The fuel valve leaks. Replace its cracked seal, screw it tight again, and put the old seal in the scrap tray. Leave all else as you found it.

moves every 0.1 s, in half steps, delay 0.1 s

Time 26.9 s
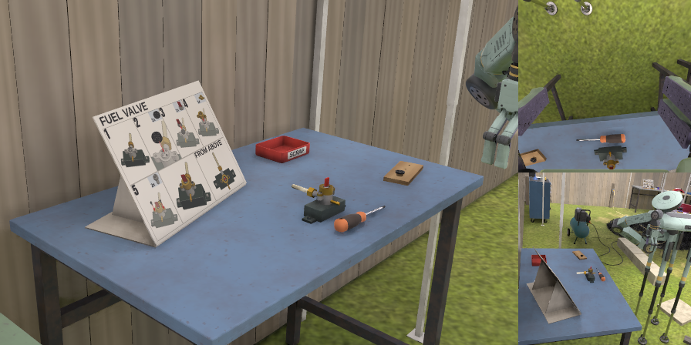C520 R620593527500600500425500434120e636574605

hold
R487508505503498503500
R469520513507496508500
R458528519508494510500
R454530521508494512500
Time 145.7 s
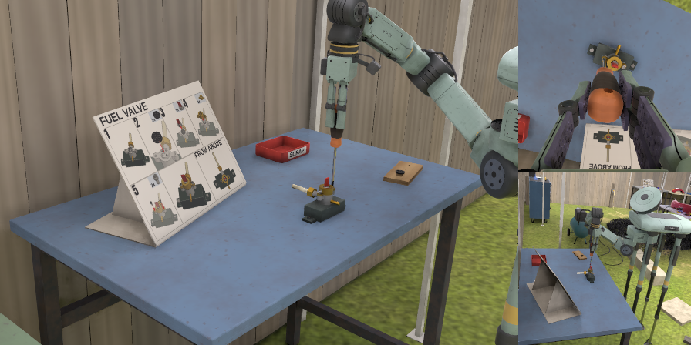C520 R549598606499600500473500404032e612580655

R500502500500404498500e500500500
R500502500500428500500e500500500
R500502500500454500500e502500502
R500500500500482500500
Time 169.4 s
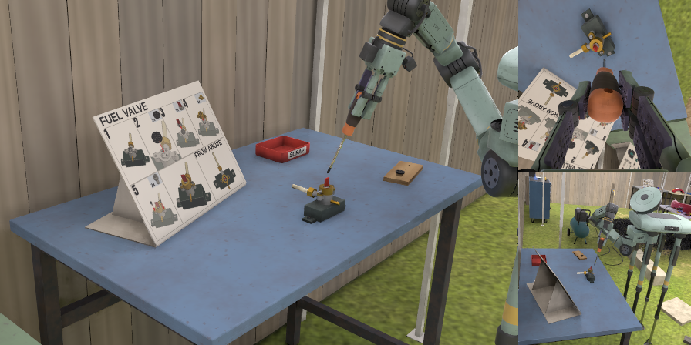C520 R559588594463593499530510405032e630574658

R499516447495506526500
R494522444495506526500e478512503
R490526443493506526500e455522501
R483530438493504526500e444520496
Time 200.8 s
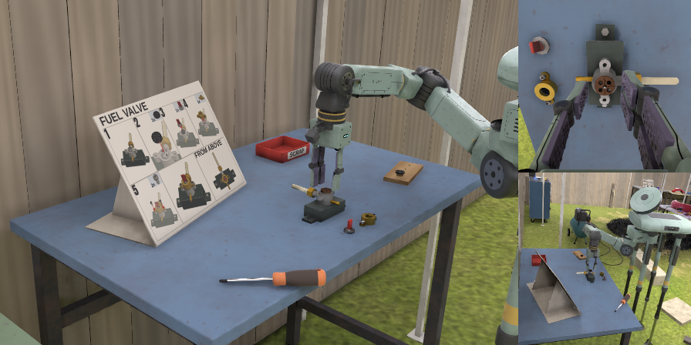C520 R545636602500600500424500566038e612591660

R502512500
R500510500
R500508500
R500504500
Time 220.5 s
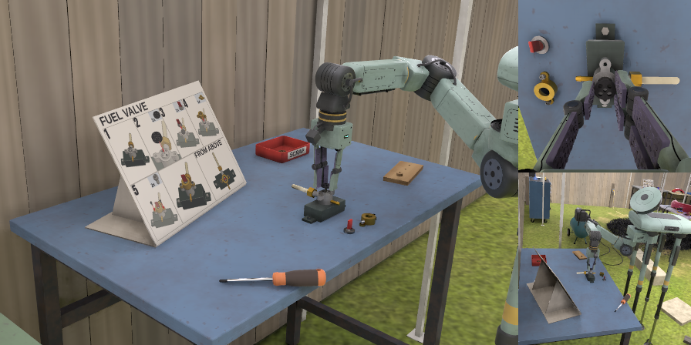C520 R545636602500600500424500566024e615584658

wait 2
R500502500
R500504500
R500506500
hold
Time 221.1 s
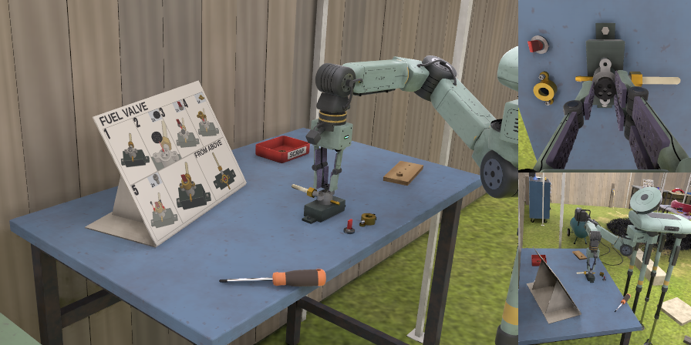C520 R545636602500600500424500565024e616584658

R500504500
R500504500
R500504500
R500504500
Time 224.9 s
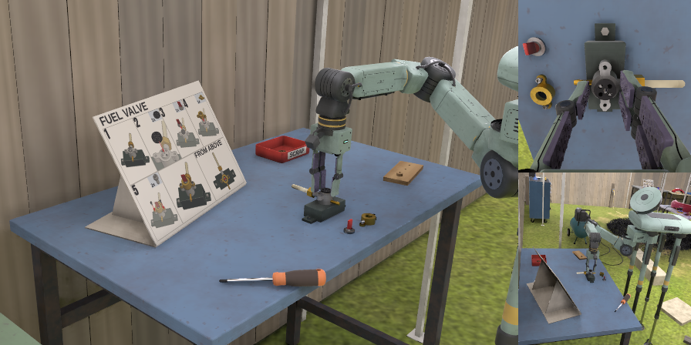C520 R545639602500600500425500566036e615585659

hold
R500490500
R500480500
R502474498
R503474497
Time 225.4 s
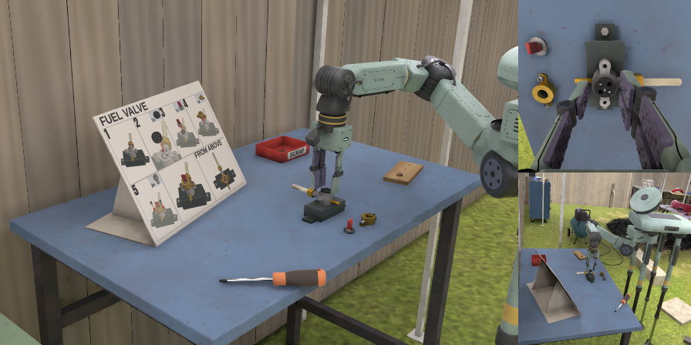C520 R545637602499600500425500566036e615584658

R503474495
R504476491
R508480482
R511484477e489506498
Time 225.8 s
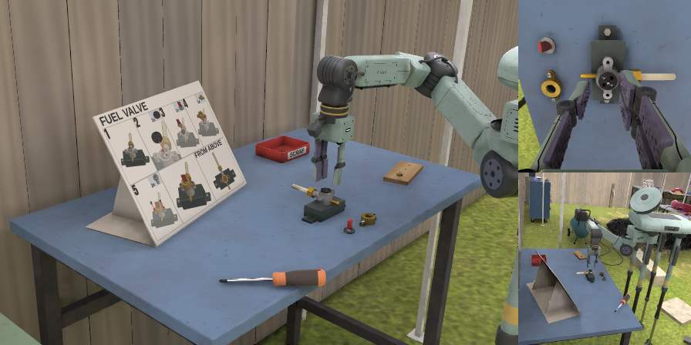C520 R546631601500600500425500566036e616581657

R516490470e480522502
R519496465500500498495e482514500
R520504461
R523512454500498500490
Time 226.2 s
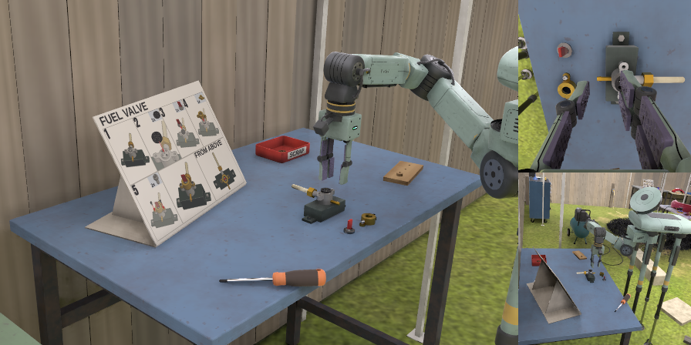C520 R549629594500600500425500566035e613583657

R523520454
R521524457500500500495
R518530461
R515534466e477522499
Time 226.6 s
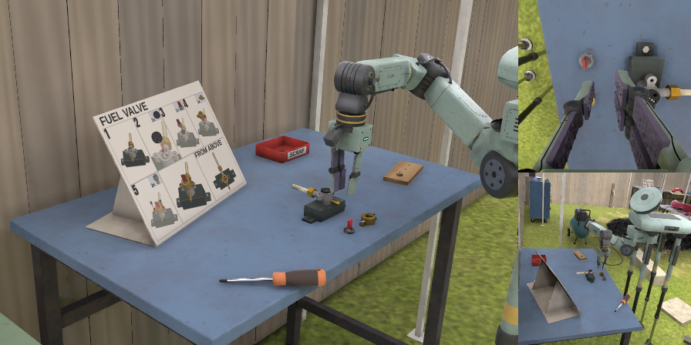C520 R554632585500600501425499566022e609582655

R511536475e478530503
R508538482
R506534489
R501528494
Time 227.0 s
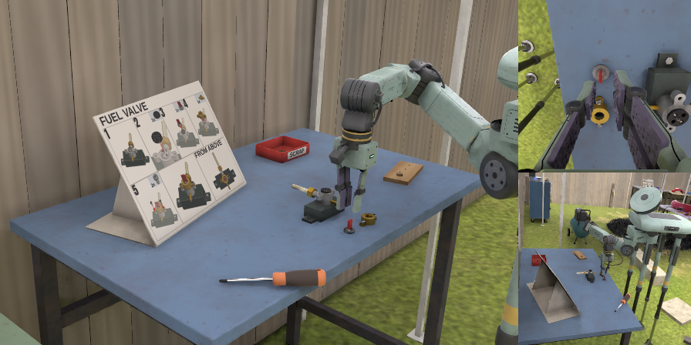C520 R556640579500600501425500566021e605586654

R502518498
hold
R500500500
hold
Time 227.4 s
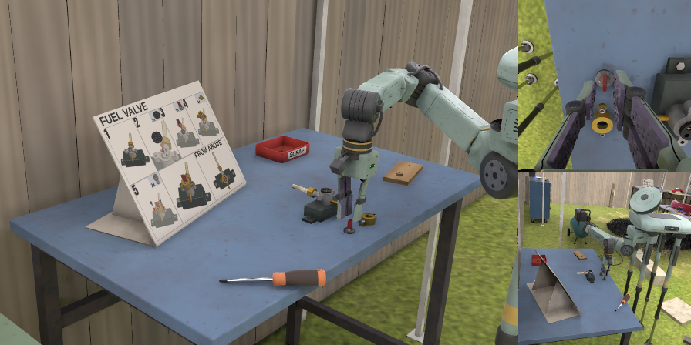C520 R557644578500600500425500566021e604587654

R498500500500500500497
R500504500
R500508500500500500496
R500514500
R500516500
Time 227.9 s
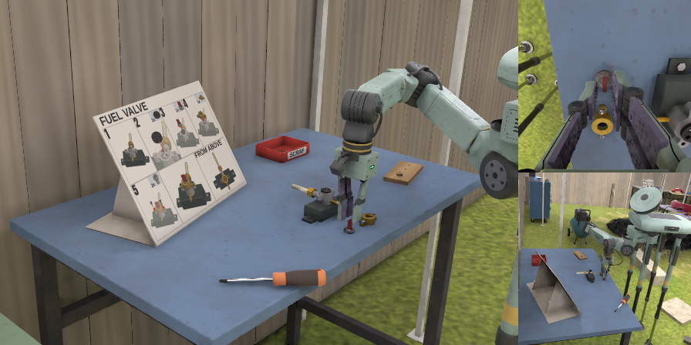C520 R557645578500600500425500566017e604588654

R500514502
R500514502500500500497
R500512500
R500510498
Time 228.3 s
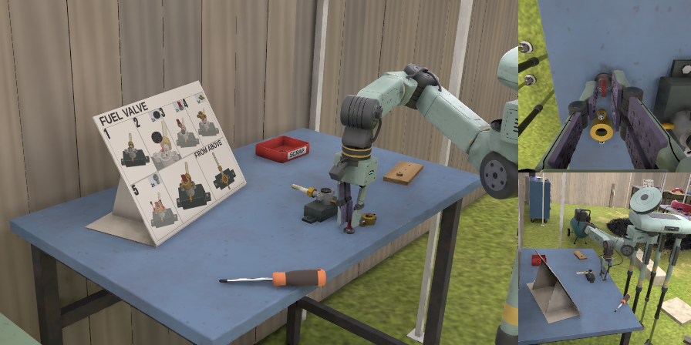C520 R557649578500600500425500566014e604589655

hold
R502502500
R502500500500500500486
R500500500
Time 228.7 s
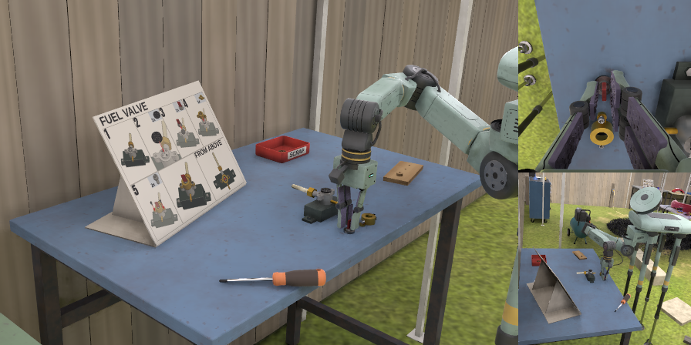C520 R557650578500600500425500566014e604590655

hold
hold
hold
hold
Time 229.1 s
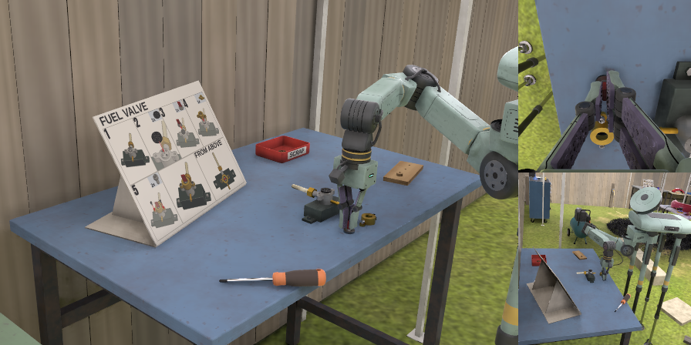C520 R557650578500600500425500566004e604590655

hold
hold
hold
hold
R500484500
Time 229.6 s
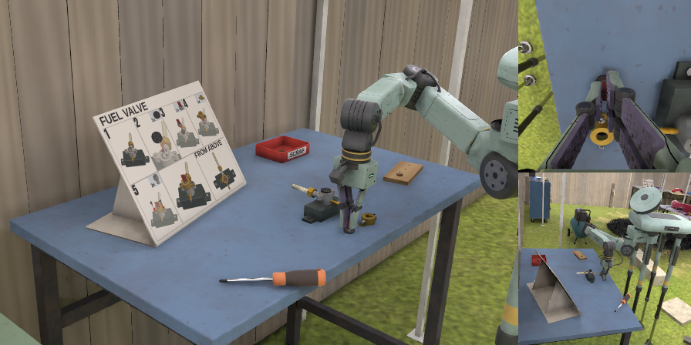C520 R557650578500600500425500566004e604590655

R500468502
R498456502
R497452505
R495450507
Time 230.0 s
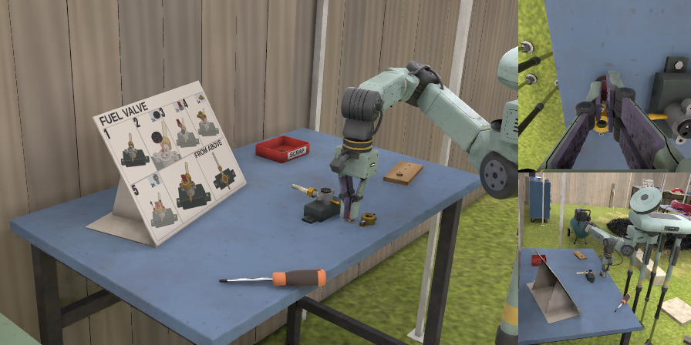C520 R557643578500600500425500566004e605587654

R494450509
R491452514
R489456523
R486462530
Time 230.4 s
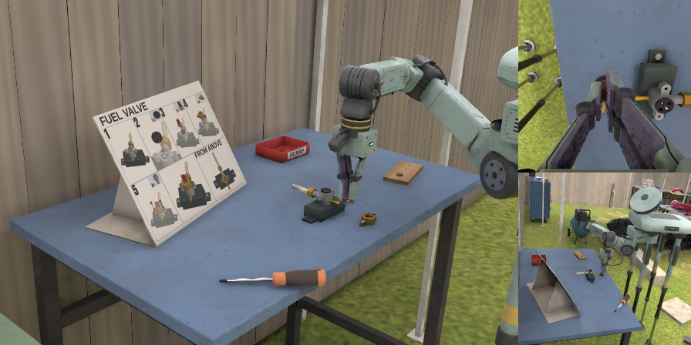C520 R555632581500600500425500566004e607583654

R481470535
R478480540500500500500
R477488544
R479496545
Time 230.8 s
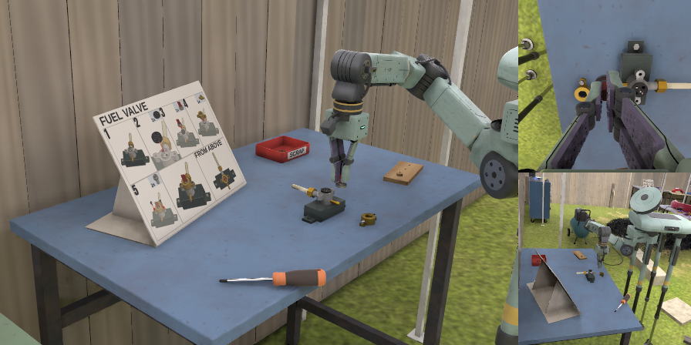C520 R551626589500600500425500566004e609583655

R479502543
R480510539
R483516536
R489518527
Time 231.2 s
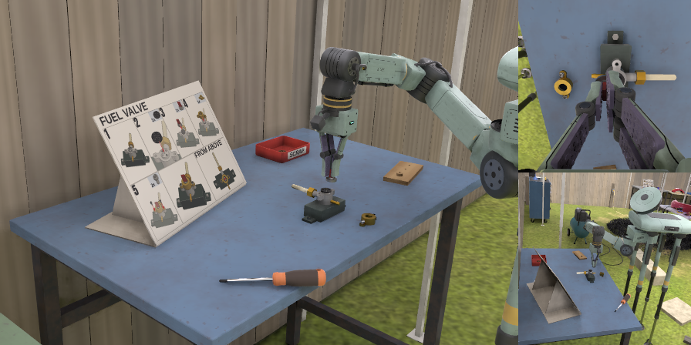C520 R546627598500600500425500566004e612585657

R492520518
R494520509
R499516504
R500510502
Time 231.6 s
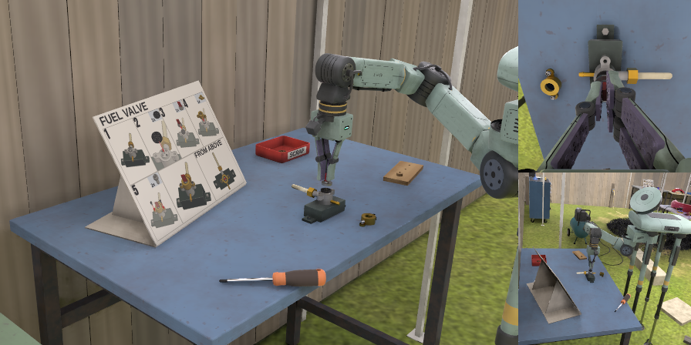C520 R545631602500600500425500566004e613588659

hold
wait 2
R500500498
R500502498
R500504500
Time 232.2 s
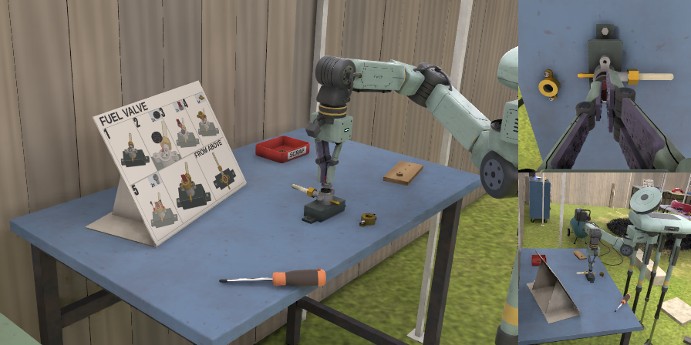C520 R545632602500600500425500566004e613589659

R500506500
hold
R500504500
hold
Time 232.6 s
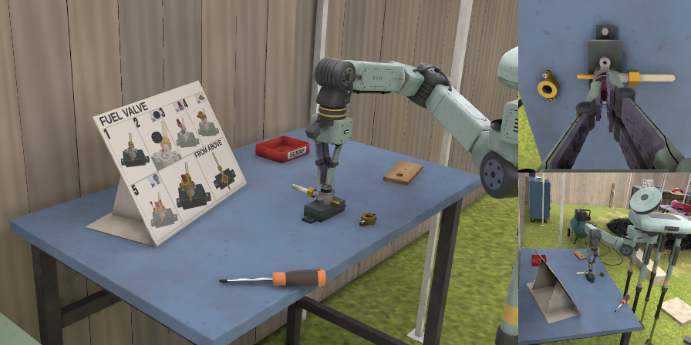C520 R545633602500600500425500566004e613589659

R500504500
hold
R500504500
R500504500
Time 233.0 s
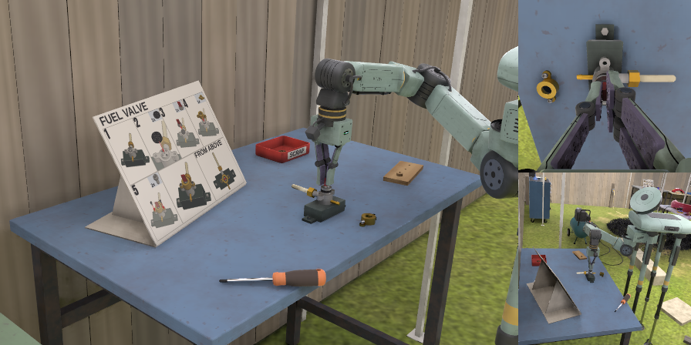C520 R545634602500600500425500566004e613589659

R500504500
hold
R500502500
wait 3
R500500500
hold
R500500500500500500514
hold
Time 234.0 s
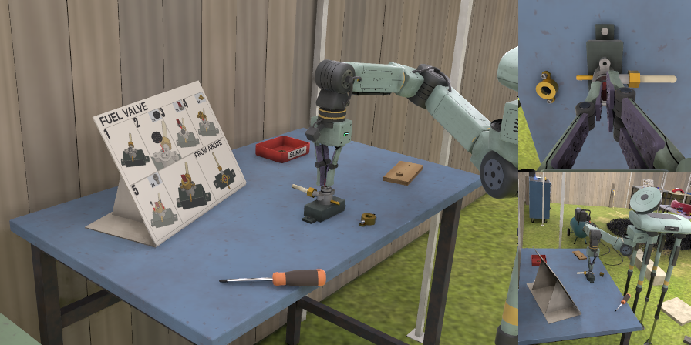C520 R545634602500600500425500566004e613590659

hold
hold
hold
hold
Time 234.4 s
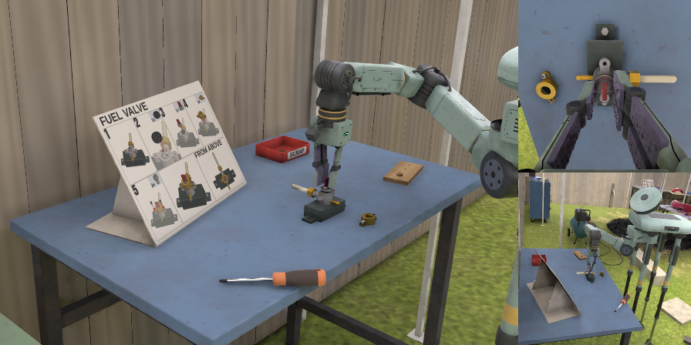C520 R545634602500600500425500566020e613590659

R500492500
R502484500
R502478500
R502476500500500500504
R502476498
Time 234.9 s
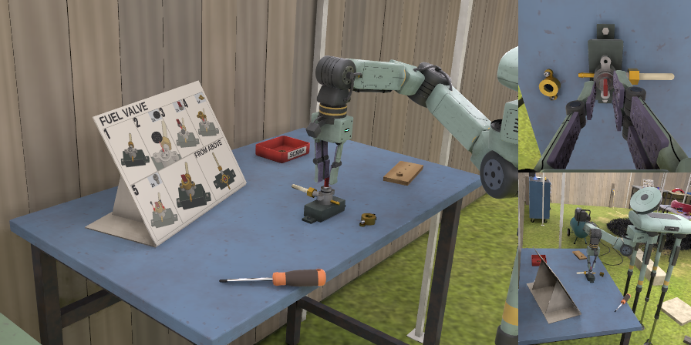C520 R545631602500600500425500566020e613588659

R503476497500500500508
R509478496
R513482493500500500504
R517486492
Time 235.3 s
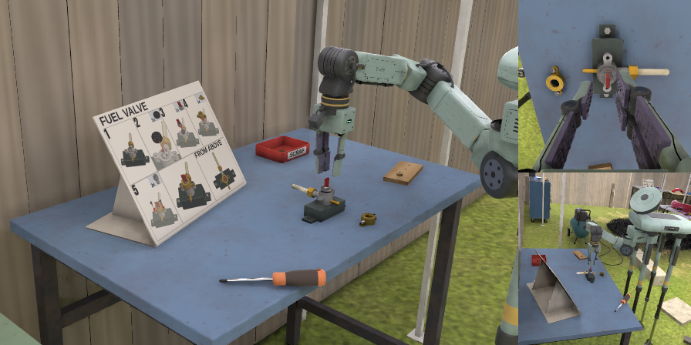C520 R546626601500600500425500566028e613586658

R521490491500500500506
R526496488
R532502485500500500507
R537508484
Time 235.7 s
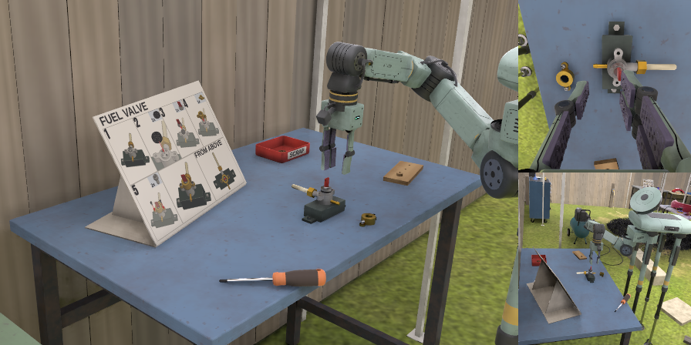C520 R551624599499600500425499566037e616584658

R540514485500500498506
R540522485
R539528483e513516512
R540536485
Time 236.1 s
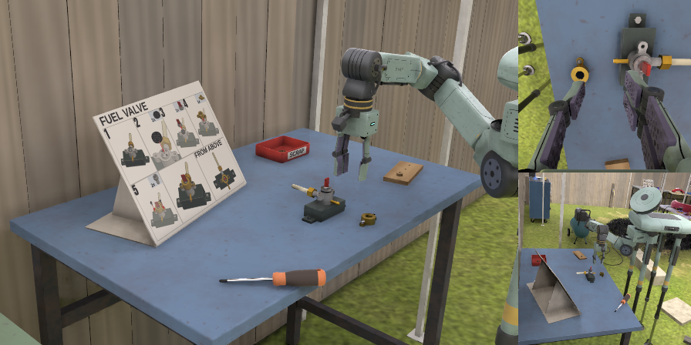C520 R559627596500600500425500566046e620585660

R534540489
R529544490
R522546489
R519546492
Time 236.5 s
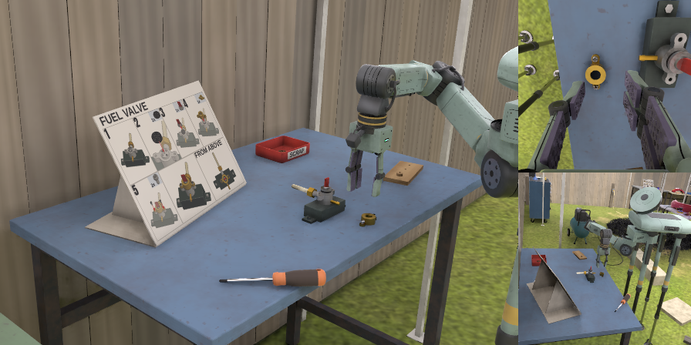C520 R567636593500600500425500566046e622589662

R514542497
R508540498
R504534499498500500497
R502526500
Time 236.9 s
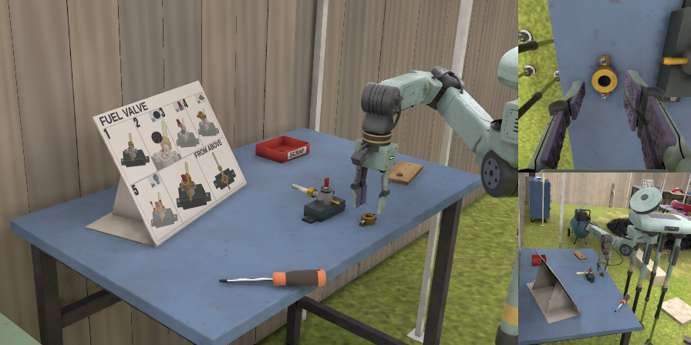C520 R570645591500600500425500566046e623592664

R500520500
R498516498
R498512498
R500510500
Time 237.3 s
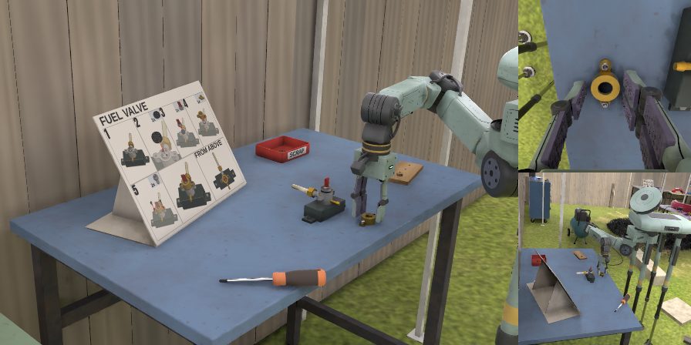C520 R570650591500600499425500566043e623595665

R500508502
R500504500
R500502500
hold
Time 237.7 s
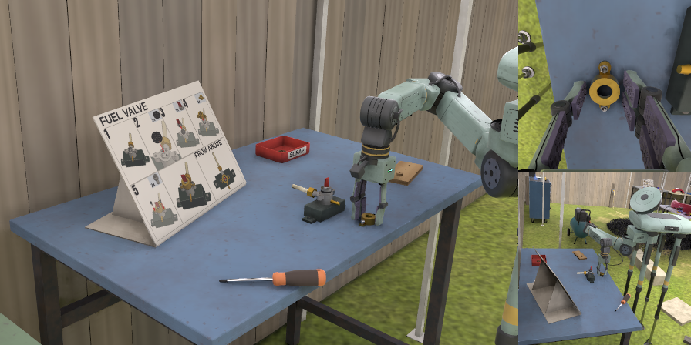C520 R570652591500600499425500566043e623595665

R500500500500500500460
R500500500500500500460
R500500500500500500460
R500500500500500500460
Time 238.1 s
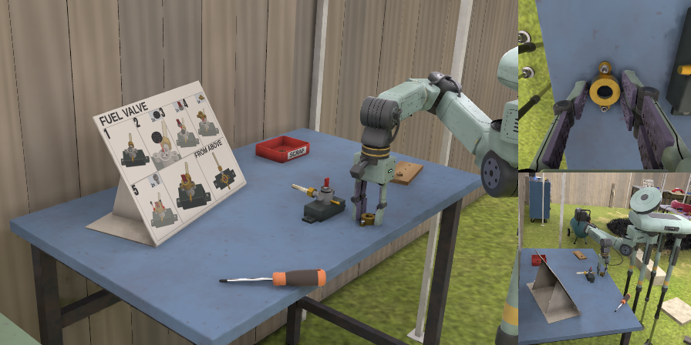C520 R570652591500600500425500566036e623595665

hold
hold
hold
hold
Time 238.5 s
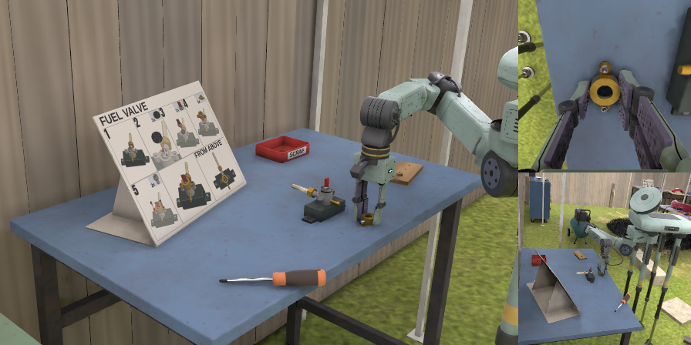C520 R570652591500600500425500566032e623595665

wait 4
R500498500
R500496500
R500494500
R500490500
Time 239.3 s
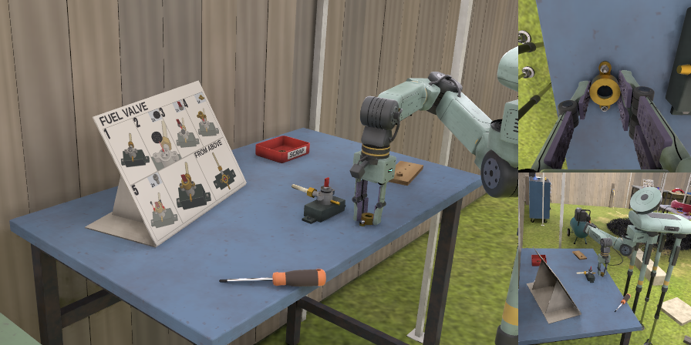C520 R570652591500600500425500566032e623595665

R500480500
R500472500
R498464500
R495458503
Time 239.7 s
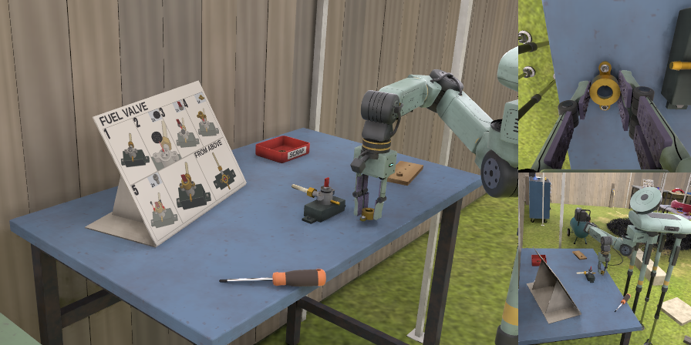C520 R570648591500600500425500566032e623593664

R491456504
R487456505
R481456506
R477456509
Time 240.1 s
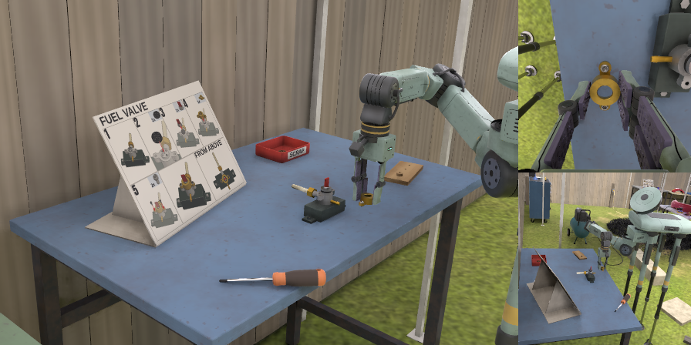C520 R568638592500600499425500566032e623590663

R473460510
R470464511
R468470513
R466476513
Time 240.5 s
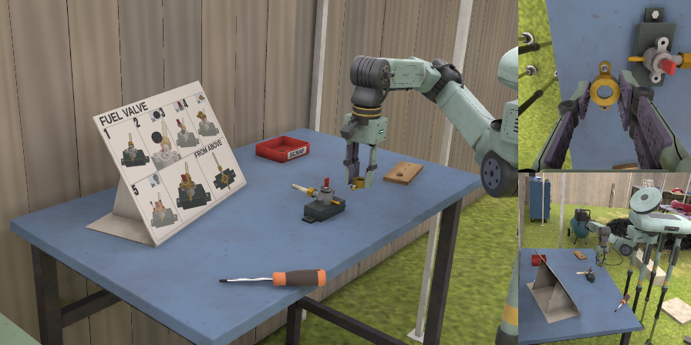C520 R562629594500600499425501566032e621586661

R466484513
R464488514
R465492516
R466496515
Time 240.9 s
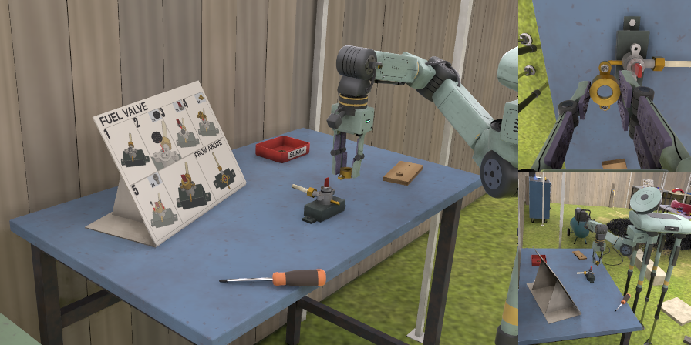C520 R555625597500600499425501566032e617585659

R472500512
R475504509
R479508509
R484508510
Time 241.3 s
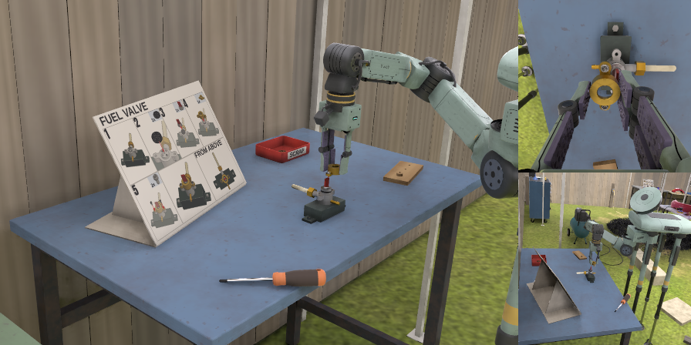C520 R548625600500600499425501566032e614585658

R489508506
R493510504
R495508503
R497508503
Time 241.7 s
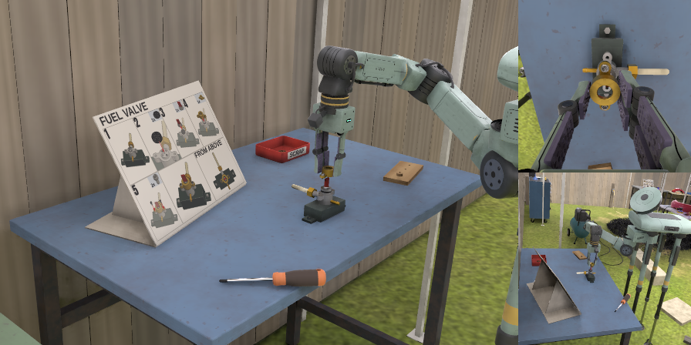C520 R546627602500600499425500566032e613586658

R498508500
R500510500
R500510500
R500508500
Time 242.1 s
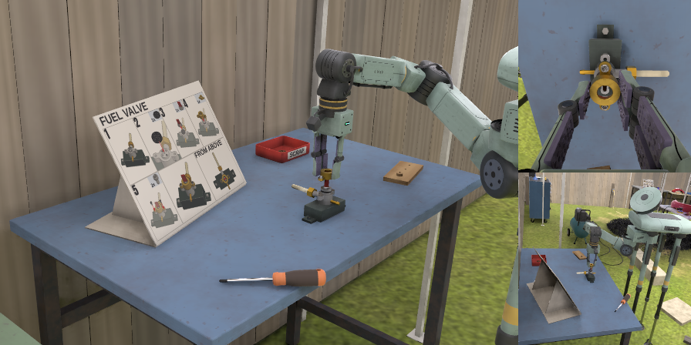C520 R545629602500600500425500566032e613587659

R502508500
R502508500
R500508500
R498506500
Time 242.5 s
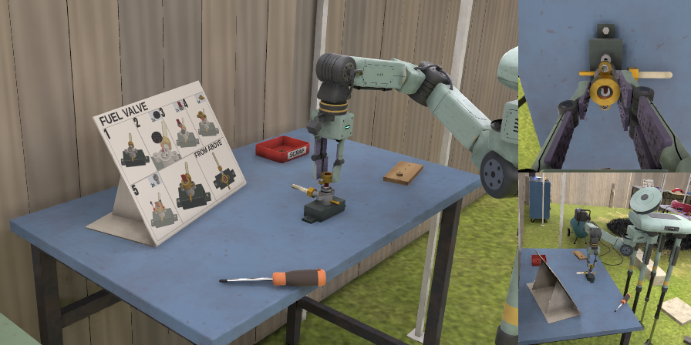C520 R545631602500600500425500566032e613588659

hold
hold
R500500500
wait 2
R500502500
R500504502
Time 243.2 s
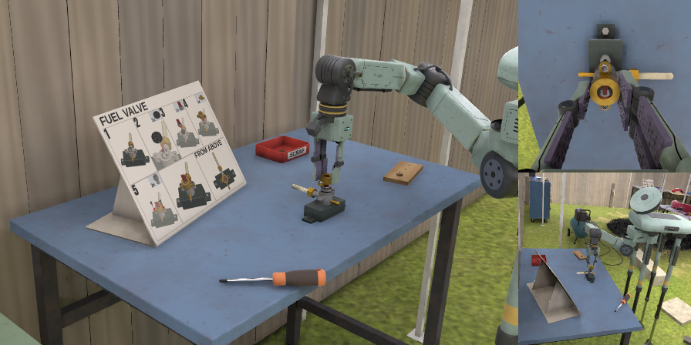C520 R545631602500600500425500566032e613588659

R500504502500502500500
R500504500
R500504500
R500506500
